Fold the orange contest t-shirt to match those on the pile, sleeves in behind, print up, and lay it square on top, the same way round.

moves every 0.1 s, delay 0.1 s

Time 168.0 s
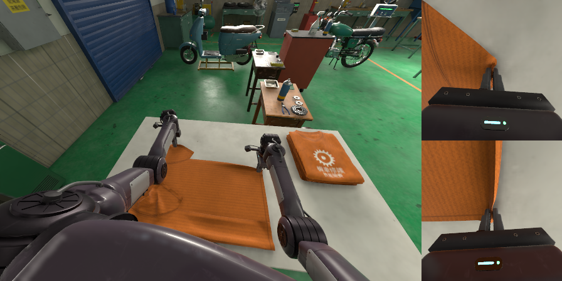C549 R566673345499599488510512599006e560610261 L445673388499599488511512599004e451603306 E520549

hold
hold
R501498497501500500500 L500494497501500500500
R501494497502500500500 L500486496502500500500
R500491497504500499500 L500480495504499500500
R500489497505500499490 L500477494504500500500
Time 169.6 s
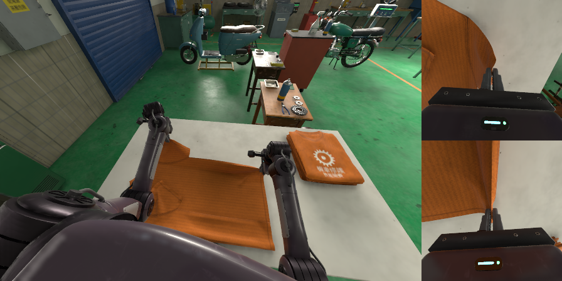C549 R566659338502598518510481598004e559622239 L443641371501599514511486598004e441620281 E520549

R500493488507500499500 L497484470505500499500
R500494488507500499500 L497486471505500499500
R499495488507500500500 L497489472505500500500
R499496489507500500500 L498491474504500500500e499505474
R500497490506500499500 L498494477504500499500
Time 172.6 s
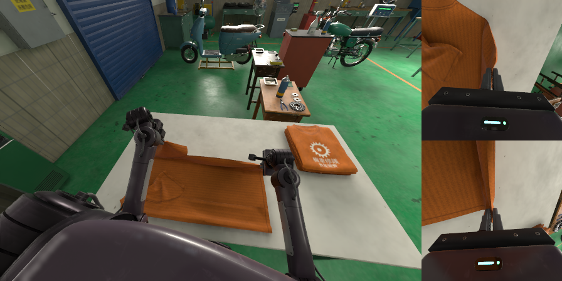C549 R566655343504592540509460591004e559624233 L442631360503595531510469595004e440624268 E520549

R502499515 L502499515 B484496500
R503499515 L503498514 B484496500
R503499515 L503498514 B484496500
R502499514 L502499515 B484496500
R502499514e497494516 L502499515 B484496500
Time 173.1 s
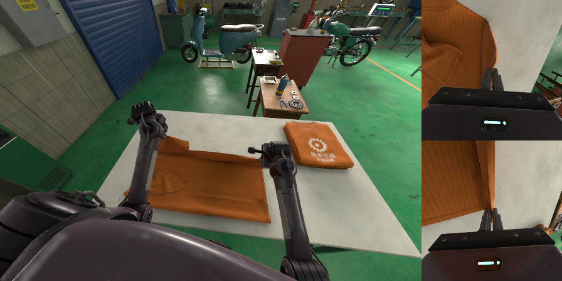C549 R567655352504592540509460591004e560622241 L443631369503595531510469595004e442622275 E520549

R502499514 L502499514 B484496501
R502499514 L502499513 B485496501
R502499513 L502498513 B486496500
R502499512 L502498513 B487497500
R502499512 L502499512 B487497500
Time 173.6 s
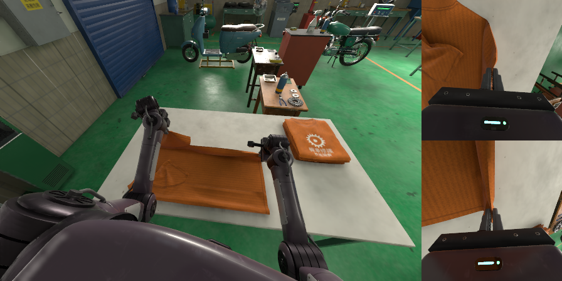C549 R568655360504592540509460591004e560618249 L443631378503595531510469595004e444620282 E520549

R501499511 L501499511 B488497500
R502498509 L502498509 B489497500
R502498508 L502498508 B490497500
R502499508 L502499507 B491498500
R501499506 L502499506 B492498500
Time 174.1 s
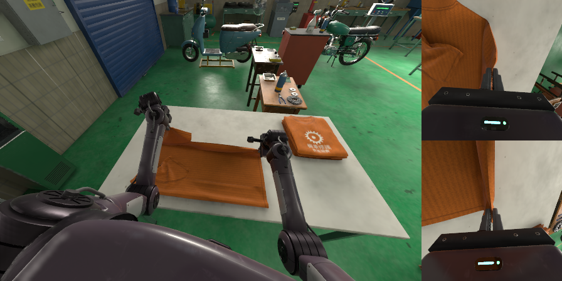C549 R568655367504592540509460591004e560615254 L444631384503595531510469595004e446617287 E520549

R501499505 L501499505 B494498500
R501499503 L501498504 B495499500
R501499503 L501499503 B496499500
hold
hold
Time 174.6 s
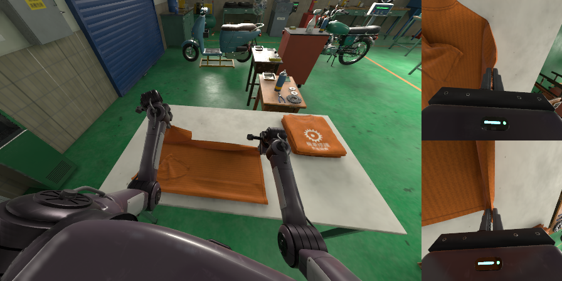C549 R569655370504591540509460591004e560613257 L444631387503595531510469595004e446616290 E520549

R501499499 L501498499
hold
hold
R501499498
hold
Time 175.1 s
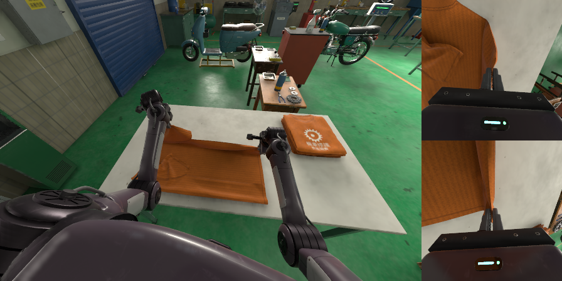C549 R569655370504591540509460591004e560613257 L444631387503595531510469595004e446616290 E520549

hold
hold
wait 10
Le497497505
hold
Le494495508
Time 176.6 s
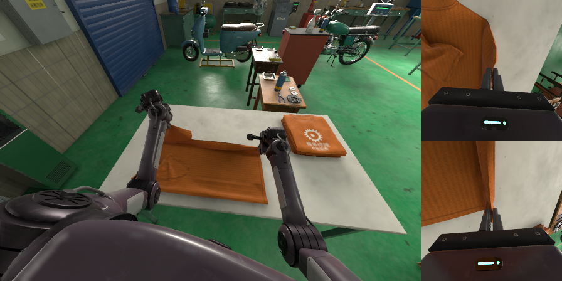C549 R569655370504591540509460591004e560613257 L444630387503595531510469594004e446616290 E520549

Le493493509
Le494493509
R500499497501500500500 L500499495
R500498494502500500500 L500498489501500500500
R500498492503500500500 L500497485502500500500
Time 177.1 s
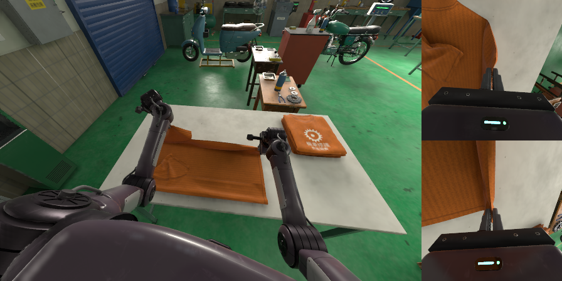C549 R569655369504591541509459591004e560613256 L444631386503595531510469594004e442614292 E520549

R500498492503500500500 L499497482502500500500
R500500492504500499500 L498499479
R500500491504500499500 L498500478499500500500
R500501490504500500500 L498501475498500500500
R499501490505500500500 L498503473497500500500
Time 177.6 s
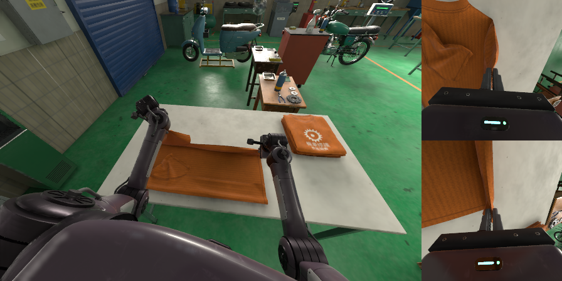C549 R568655366505588547509453588004e560617250 L443630376503595532510468594004e437617285 E520549

R499502489505500499500 L497505471497500500500
R499502488506500499500 L497506470496500500500e484502483
R500503488506500500500 L497509469496500501500e484502482
R500504488506500500500 L497511470496500501500e488503480
R500505489506500499500 L498514470496500500500e492504478
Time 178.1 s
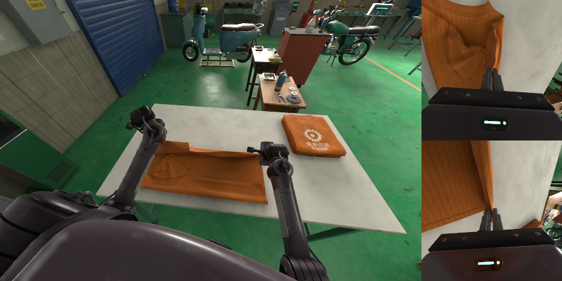C549 R568657360505583555508444583004e559622241 L442635361503596526510474596004e428619274 E520549

R499507489506500499500 L498517471497500500500
R499508490505501500500 L498519474
R500508491505500500500 L497521476
R500508491504500499500 L498522478501500500500
R500508492504500499500 L499523481502500500500
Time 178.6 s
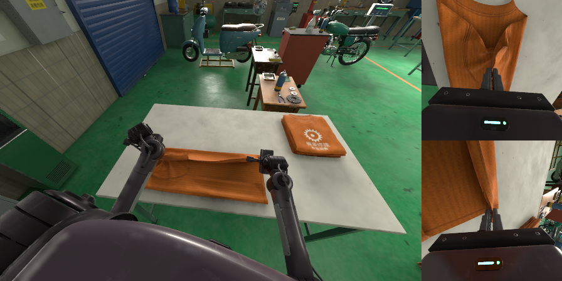C549 R567661355506577563508437577004e559625231 L440645347503597523510477597004e427622260 E520549

R500508494504500500500 L499523484
R500509494504500500500 L499524487501500500500
R500508496503500500500 L499523490501500501500
R500508497503500500500 L500521492502499501500
R500507497503500500500 L500519494
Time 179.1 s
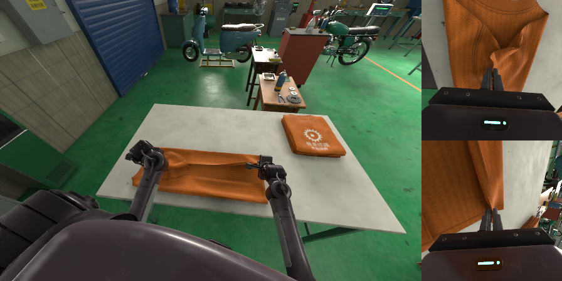C549 R567666353507573568508432573004e559626225 L439658340503597526510474596004e440626247 E520549

R500506497 L500517495501500500500
R500504498502500500500 L500514497
R500504499 L500512498
R500502499501500499500 L500507498
hold
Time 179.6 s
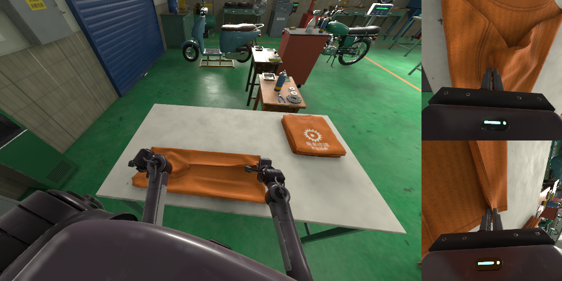C549 R567669352507571570508430571004e559626223 L439667338503596527510473596004e458626245 E520549

hold
hold
hold
hold
L500500499501500500500
hold
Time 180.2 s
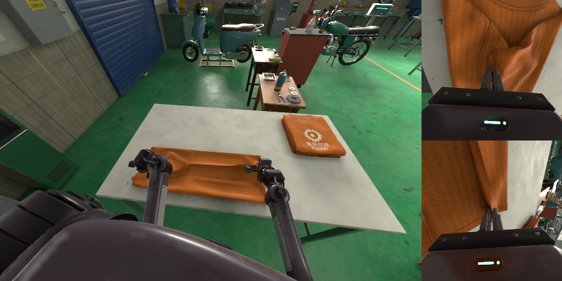C549 R567669352508571570507429570004e559626223 L439667338503596527510473596004e459626245 E520549

hold
hold
R499499499
hold
hold
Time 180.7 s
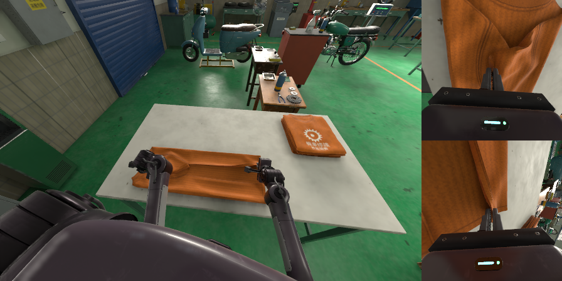C549 R567669352508571570507429570004e559626223 L439667338503596528510472596004e461626244 E520549

hold
hold
R500499499500500500512 L500499499500500500517
hold
hold
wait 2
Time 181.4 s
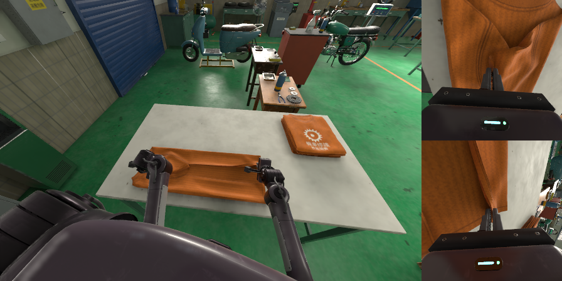C549 R567669352508571570507430571005e559626223 L439667338503596527510473596009e460626244 E520549

hold
hold
hold
hold
hold
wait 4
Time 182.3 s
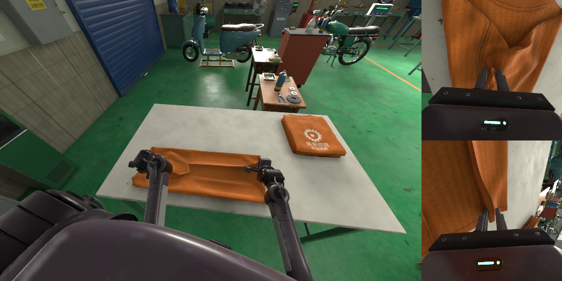C549 R567669352508571570507429570016e559626223 L439667338503596527510472596021e460626244 E520549

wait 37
R500499494499500501500e496500498 L500499495499500500500
R499498488498500501503e495501493 L499499489498500500500
R498497482496500500500e498501490 L498499484498500500500
R498496479495500500507 L498498482497500500504
R498495480492500501500 L499497485496500500500
